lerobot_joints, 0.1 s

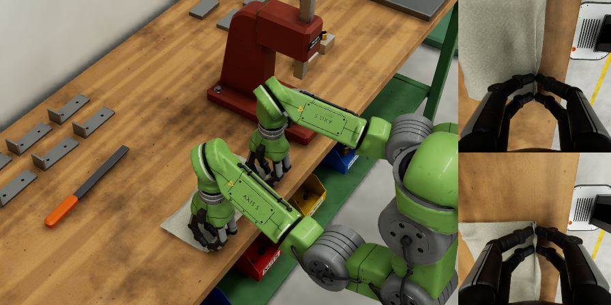R joints -16 -6 72 38 133 130 -32, 521 -66 18, 0 1 -100, -100 -1 0, 0, tips 18 -8 144, 18 8 144, -18 8 144, -18 -7 145. L joints -5 -9 67 50 52 -138 57, 517 164 17, 0 1 -100, -100 -1 0, 0, tips 18 8 145, 18 -7 145, -18 -8 145, -18 7 145. Torso joints 749. Camera -56 958 1287, 39 -58 -71, -82 -57 2
{"right_j1.pos": -16.3, "right_j2.pos": -6.0, "right_j3.pos": 72.1, "right_j4.pos": 37.8, "right_j5.pos": 133.4, "right_j6.pos": 130.2, "right_j7.pos": -31.5, "right_grip.pos": 0, "right_thumb_x.pos": 18.3, "right_thumb_y.pos": -8.0, "right_thumb_z.pos": 144.5, "right_index_x.pos": 18.4, "right_index_y.pos": 7.9, "right_index_z.pos": 144.2, "right_middle_x.pos": -18.4, "right_middle_y.pos": 8.2, "right_middle_z.pos": 144.4, "right_ring_x.pos": -18.4, "right_ring_y.pos": -7.3, "right_ring_z.pos": 144.6, "left_j1.pos": -4.6, "left_j2.pos": -9.2, "left_j3.pos": 67.0, "left_j4.pos": 50.1, "left_j5.pos": 52.2, "left_j6.pos": -138.1, "left_j7.pos": 57.3, "left_grip.pos": 0, "left_thumb_x.pos": 18.5, "left_thumb_y.pos": 8.0, "left_thumb_z.pos": 145.1, "left_index_x.pos": 18.4, "left_index_y.pos": -7.0, "left_index_z.pos": 144.7, "left_middle_x.pos": -18.4, "left_middle_y.pos": -8.4, "left_middle_z.pos": 145.2, "left_ring_x.pos": -18.4, "left_ring_y.pos": 7.2, "left_ring_z.pos": 144.8, "t1.pos": 749.1}

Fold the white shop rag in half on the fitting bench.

{"right_j1.pos": -17.0, "right_j2.pos": -10.8, "right_j3.pos": 75.0, "right_j4.pos": 40.4, "right_j5.pos": 132.5, "right_j6.pos": 131.5, "right_j7.pos": -31.7, "right_grip.pos": 0, "right_thumb_x.pos": 18.3, "right_thumb_y.pos": -2.9, "right_thumb_z.pos": 142.3, "right_index_x.pos": 18.4, "right_index_y.pos": 0.1, "right_index_z.pos": 141.0, "right_middle_x.pos": -18.4, "right_middle_y.pos": -0.5, "right_middle_z.pos": 140.6, "right_ring_x.pos": -18.4, "right_ring_y.pos": 1.0, "right_ring_z.pos": 141.0, "left_j1.pos": -4.7, "left_j2.pos": -14.0, "left_j3.pos": 70.0, "left_j4.pos": 52.5, "left_j5.pos": 52.9, "left_j6.pos": -139.1, "left_j7.pos": 58.2, "left_grip.pos": 0, "left_thumb_x.pos": 18.4, "left_thumb_y.pos": 1.1, "left_thumb_z.pos": 142.0, "left_index_x.pos": 18.4, "left_index_y.pos": 1.2, "left_index_z.pos": 141.2, "left_middle_x.pos": -18.4, "left_middle_y.pos": 1.8, "left_middle_z.pos": 140.9, "left_ring_x.pos": -18.4, "left_ring_y.pos": -1.8, "left_ring_z.pos": 140.8, "t1.pos": 748.9}
